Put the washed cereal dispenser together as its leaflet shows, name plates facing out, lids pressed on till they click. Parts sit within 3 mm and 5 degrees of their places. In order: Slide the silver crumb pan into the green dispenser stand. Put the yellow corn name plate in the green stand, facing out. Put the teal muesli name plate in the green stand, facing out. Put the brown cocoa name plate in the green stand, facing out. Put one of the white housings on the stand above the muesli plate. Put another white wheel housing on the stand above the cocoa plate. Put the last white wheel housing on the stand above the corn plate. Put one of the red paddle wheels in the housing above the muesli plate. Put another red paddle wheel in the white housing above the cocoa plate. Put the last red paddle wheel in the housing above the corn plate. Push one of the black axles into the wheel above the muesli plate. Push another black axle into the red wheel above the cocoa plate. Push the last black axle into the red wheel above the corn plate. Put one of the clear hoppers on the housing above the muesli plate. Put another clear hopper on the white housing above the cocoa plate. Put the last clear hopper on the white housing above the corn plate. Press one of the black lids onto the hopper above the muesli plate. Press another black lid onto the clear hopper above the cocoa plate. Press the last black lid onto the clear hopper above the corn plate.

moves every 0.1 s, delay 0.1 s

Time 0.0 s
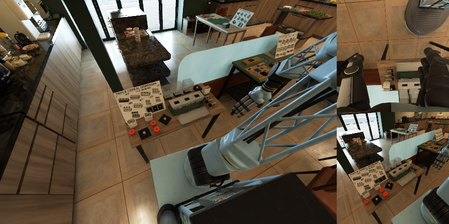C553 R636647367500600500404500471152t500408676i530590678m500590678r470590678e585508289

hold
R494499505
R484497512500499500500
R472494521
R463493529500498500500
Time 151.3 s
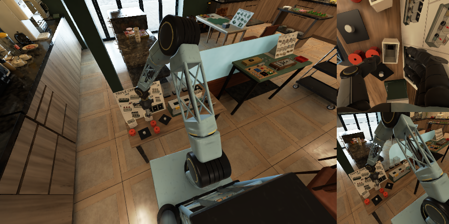C553 R454702402500600503476497597067t500454676i530544678m500544678r470544678e509538361

hold
R500499500
hold
hold
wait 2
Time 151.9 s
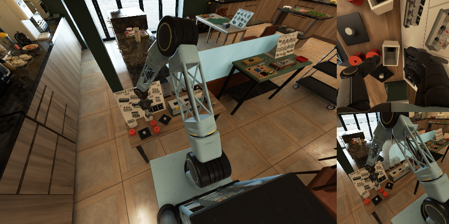C553 R453703401500600503476497597067t500454676i530544678m500544678r470544678e508539361

R501510497500500501500
R502519495
R502520496
R500513498
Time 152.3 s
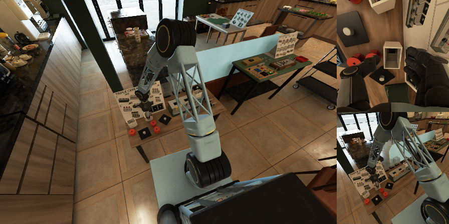C553 R454708400499600503476497597068t500454676i530544678m500544678r470544678e507540363

R500506499
hold
R501500501
Rt500502500i500498500m500498500r500498500
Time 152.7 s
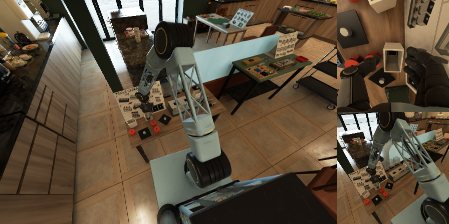C553 R453710400499600503476497597068t500454676i530544678m500544678r470544678e505542364

R500500500t500505500i500495500m500495500r500495500
hold
Rt500505500i500495500m500495500r500495500
Rt500505500i500495500m500495500r500495500
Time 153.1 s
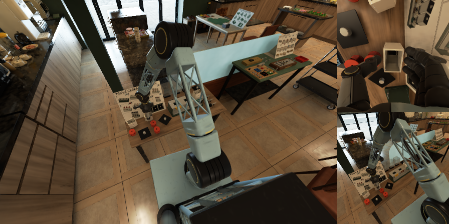C553 R453710400499600503476496597060t500457676i530540678m500540678r470540678e505542364

Rt500505500i500495500m500495500r500495500
Rt500505500i500495500m500495500r500495500
Rt500505500i500495500m500495500r500495500
Rt500505500i500495500m500495500r500495500
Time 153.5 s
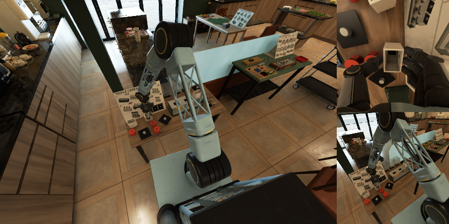C553 R453710400499600503476496597049t500462676i530535678m500535678r470535678e505542364

Rt500499500i500499500m500499500r500499500
Rt500509498i500496499m500496499r500496499
Rt500518495i500491498m500492498r500492498
Rt500526492i500487497m500488497r500488497
Rt500524492
Rt500524493i500486497m500486497r500486497
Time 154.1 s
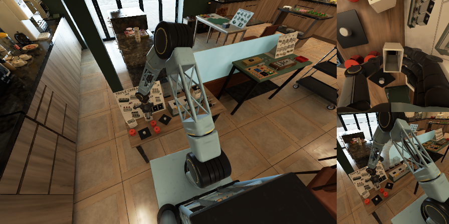C553 R453710400499600503476496597045t500465675i530533678m500533678r470533678e505542364

hold
hold
R500492500r500487497
R500485500
R501483500
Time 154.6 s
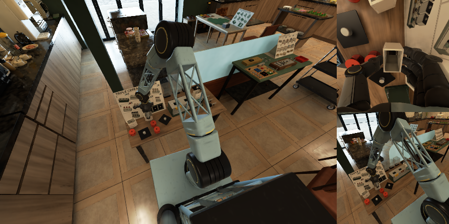C553 R454708400499600503476496597044t500465675i530532678m500532678r470533678e505542363

R501489500
R500494500
hold
hold
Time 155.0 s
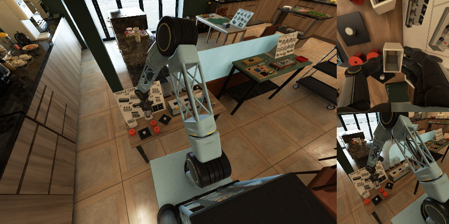C553 R454704400499600503476496597044t500465675i530532678m500532678r470533678e507539361

hold
hold
hold
R500500500
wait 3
R510493504
R520485509500499500500
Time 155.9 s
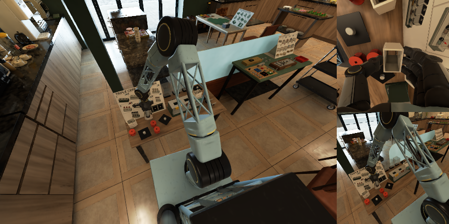C553 R454704400499600503476497597044t500465675i530532678m500532678r470533678e507539361

R533477514500498500500e535486497
R540473517500498500500e542484496
R544471520500498501500
R545470520500498501500
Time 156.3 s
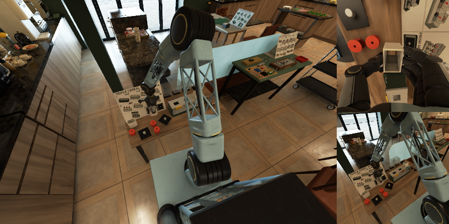C553 R468694406499600504474496596044t500465675i530532678m500532678r470533678e520533360

R546470519500498500500
R545470520500498499500
R546473520499498499500
R547476521499497500500
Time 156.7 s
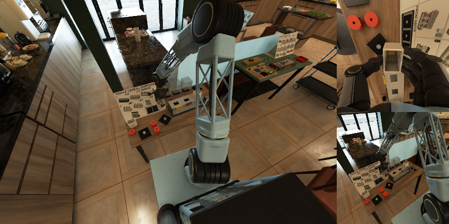C553 R487682415498600504471495596044t500465675i530532678m500532678r470533678e537527354

R549481522500497500500e536496492
R551485523500498500500
R552491523500498500500
R552496523500497500500
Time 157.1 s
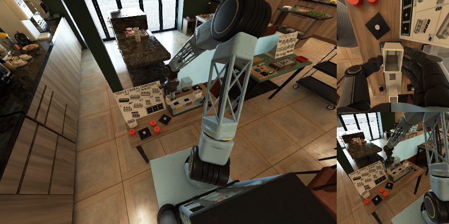C553 R508674424498600504467496594044t500465675i530532678m500532678r470533678e551524351

R552499523500497500500
R552500523500498500500
R552502523500498500500e530512505
R550504522500497500500e530514506
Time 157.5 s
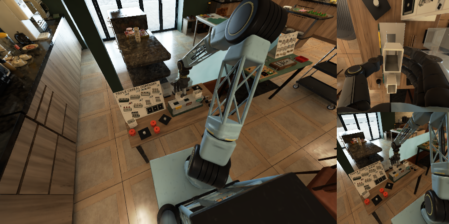C553 R530674433497600503463496593044t500465675i530532678m500532678r470533678e564527351

R545506519e525513506
R536507516501499499500e519511506
R523508510501499499500e512509506
R513509505e506507505
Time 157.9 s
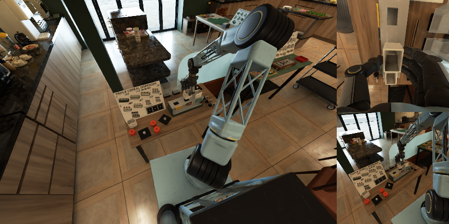C553 R547677441497600503461496592044t500465675i530532678m500532678r470533678e575533353

R505506502e501504503
hold
hold
hold
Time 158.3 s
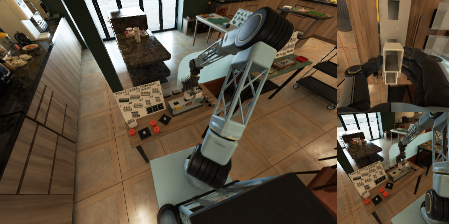C553 R549679442497600503460496592044t500465675i530532678m500532678r470533678e577534355

hold
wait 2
R493503497
R488506494
R489508495500499499500
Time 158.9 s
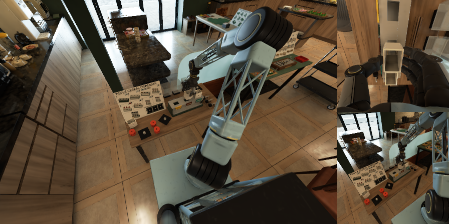C553 R547679441497600504460496592044t500465675i530532678m500532678r470533678e576534355

R495508497
R499508499
R500507500
hold
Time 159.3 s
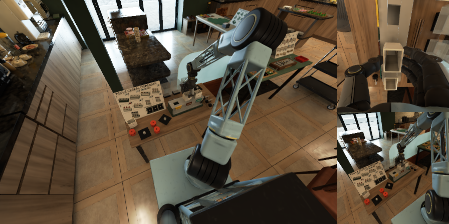C553 R545683440498600503459496591044t500465675i530532678m500532678r470533678e574535357

hold
hold
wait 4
R500505500
R500510500
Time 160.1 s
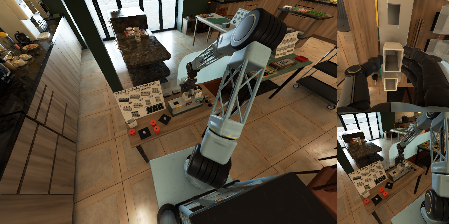C553 R545683440498600504459496591044t500465675i530532678m500532678r470533678e574535357

R500511500
R500507499
R500503499
R500501500t500518495i500489497m500490497r500490497
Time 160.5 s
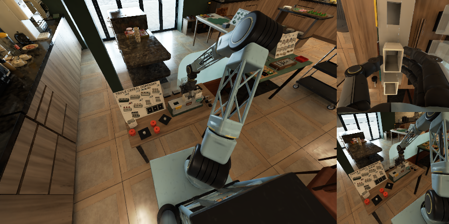C553 R545687440498600503459496591044t500465675i530532678m500532678r470533678e574537359

Rt500506498i500496499m500497499r500497499
Rt500499500i500501500m500501500r500501500
hold
Ri500501500m500501500r500501500
Rt500499500i500501500m500501500r500501500
Rt500497500i500503500m500503500r500503500
Rt500493500i500508500m500507500r500506500
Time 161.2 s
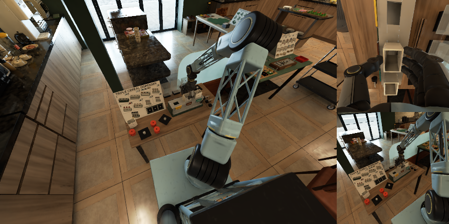C553 R545687440498600503459496591049t500463676i530534678m500535678r470535678e574537359

Rt500489500i500510500m500509500r500509500
Rt500492500m500508500
Rt500496500r500505500
Rm500502500
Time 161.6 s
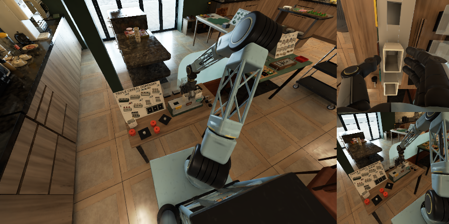C553 R545688440498600504459496591065t500454676i530543679m500543678r470542678e574537359

R500498500
R500490500
R500481500
R500480499
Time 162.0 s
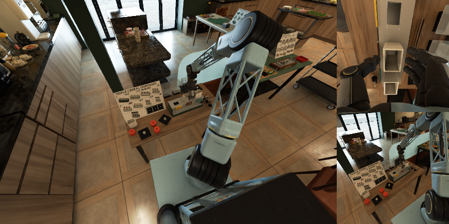C553 R545686440498600504459496591067t500454676i530544678m500544678r470544678e574537358

R500485500
R500493500
R500497500
hold
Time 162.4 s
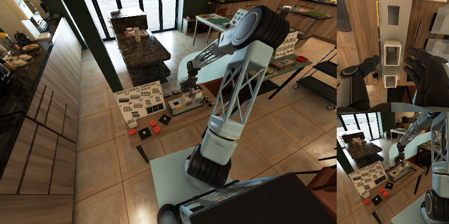C553 R545680440498600504459496591067t500454676i530545678m500544678r470544678e573533355

hold
hold
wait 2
R493494497
R483489493
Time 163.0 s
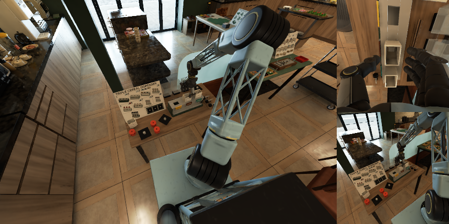C553 R545679440498600504459496591067t500454676i530545678m500544678r470544678e573533355

R470491486500499500500
R460498482500498500500e483492497
R453503479500498500500e480494499
R449504478500498500500
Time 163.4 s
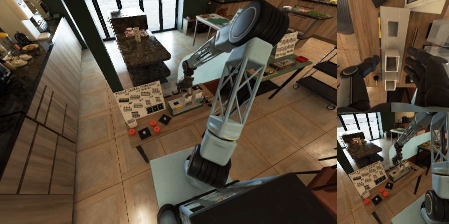C553 R534677435498600504458496591067t500454676i530545678m500544678r470544678e568530353

R448505476500498500500
R448505476499498500500
R448504477499497501500
R448505477
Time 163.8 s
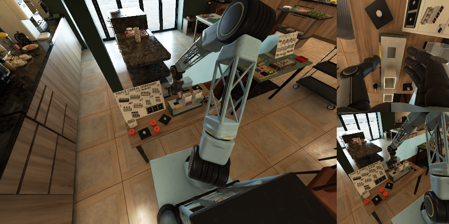C553 R513679425498600503456496590067t500454676i530545678m500544678r470544678e556527353

R449505476500498500500e473499503
R449506476500498500500
R449507477500497500500
R449508477
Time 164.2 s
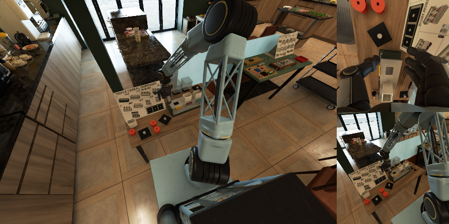C553 R491681416498600503453496588067t500454676i530545678m500544678r470544678e544527354

R449509476500498501500
R449510476500498501500
R449512477500498500500e468509506
R449513477500498500500e467511506
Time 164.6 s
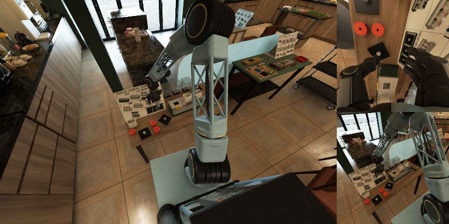C553 R469685406498600503450496587067t500454676i530545678m500544678r470544678e529528356

R451515477500497500500
R451515477
R450517478500498501500
R451518478500498501500
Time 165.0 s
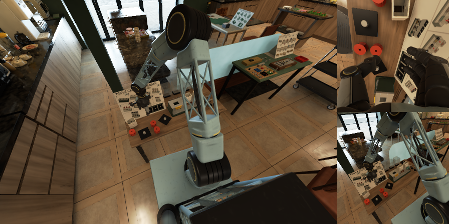C553 R448691396499600503447497585067t500454676i530545678m500544678r470544678e514533358

R453519479500498501500
R455518479500498500500
R460516482500498500500e469517501
R468513485e476514501
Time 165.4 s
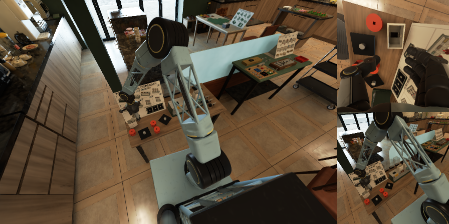C553 R428699387498600502445497583067t500454676i530545678m500544678r470544678e498540358

R480509490500499501500
R487505494
R494502497
hold
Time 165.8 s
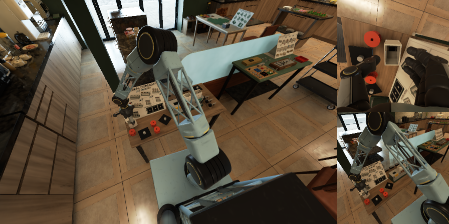C553 R418703383498600502444497583067t500454676i530545678m500544678r470544678e490545359

hold
hold
hold
hold
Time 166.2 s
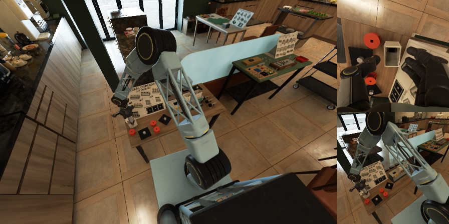C553 R417703382498600502444497583067t500454676i530545678m500544678r470544678e490545359

hold
R501508500501499500500
R502517499
R502518499
R501512499
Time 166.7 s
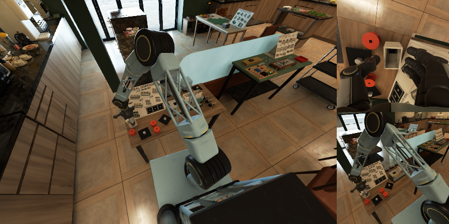C553 R418708382498600503443496582067t500454676i530545678m500544678r470544678e488547359

R500506500
R500502500
hold
Rt500502500i500498500m500498500r500498500
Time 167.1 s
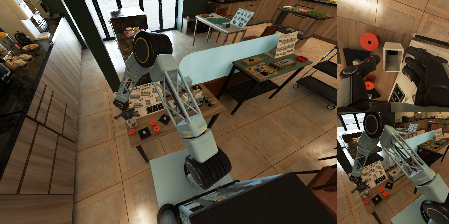C553 R418710382498600503443496582067t500454676i530545678m500544678r470544678e486548360

Rt500505500i500495500m500495500r500495500
Ri500495500
Rt500505500i500494500m500495500r500495500
Rt500505500i500494500m500495500r500495500
Rt500505500i500494500m500495500r500495500
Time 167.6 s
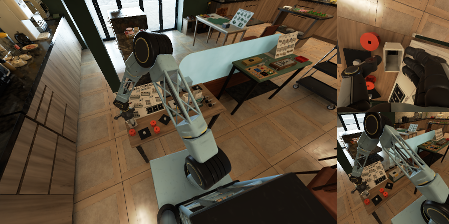C553 R418710382498600503443496582059t500458676i530540679m500540678r470540678e486548360

Rt500505500i500494500m500495500r500495500
Rt500505500i500494500m500495500r500495500
Rt500505500i500494500m500495500r500495500
Rt500499500i500499499m500495500r500499500
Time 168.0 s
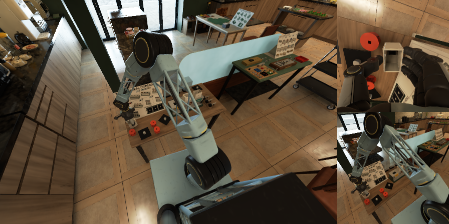C553 R418710382498600503443496582048t500463676i530533679m500534678r470534678e486548360

Rt500505499i500497499m500498499r500498499
Rt500515496i500492498m500494498r500493498
Rt500524493i500488497m500490497r500489497
Rt500525492i500487496m500488497r500488497
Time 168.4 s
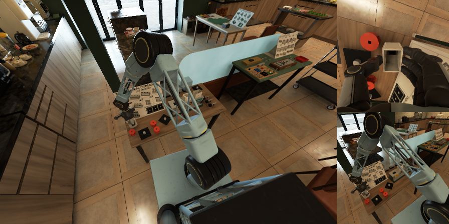C553 R418710382498600503443496582045t500464676i530532678m500532678r470533678e486548360

Rt500525492i500486496m500487497r500487497
hold
hold
R500492500
R500484500
